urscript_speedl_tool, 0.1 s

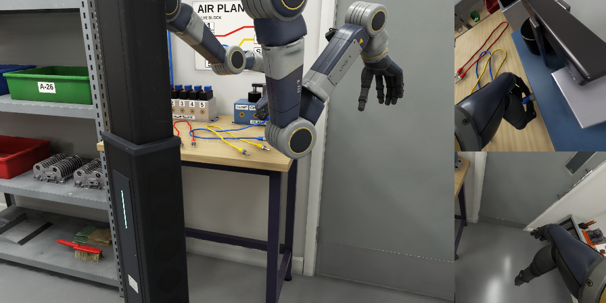R 378 205 931, 0 100 0, 75 0 67, 96, tips 15 -12 123, 21 106 124, 4 106 125, -13 107 122, -28 104 102. L 174 398 1489, 29 95 11, 93 -26 -25, 2, tips 16 -35 104, 18 -59 107, 6 -45 62, -10 -43 56, -22 -42 51. Base. Camera 1276, 0 34 94, 100 1 0

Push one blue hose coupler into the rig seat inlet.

speedl(in_tool([0.000, 0.000, 0.000, 0.00, 0.00, 0.00]), a=5) # right
rq_move(0) # right
set_thumb([0.000, 0.000, 0.000]) # right
set_index([0.000, 0.000, 0.000]) # right
set_middle([0.000, 0.000, 0.000]) # right
set_ring([0.000, 0.000, 0.000]) # right
set_little([0.000, 0.000, 0.000]) # right
speedl(in_tool([0.033, -0.001, 0.008, 0.02, 0.00, -0.03]), a=5) # left
rq_move(255) # left
set_thumb([0.001, -0.012, -0.007]) # left
set_index([0.005, 0.010, -0.011]) # left
set_middle([0.000, 0.000, 0.000]) # left
set_ring([0.000, 0.000, 0.000]) # left
set_little([0.000, 0.000, 0.000]) # left
set_base([0.000, 0.000, 0.00])
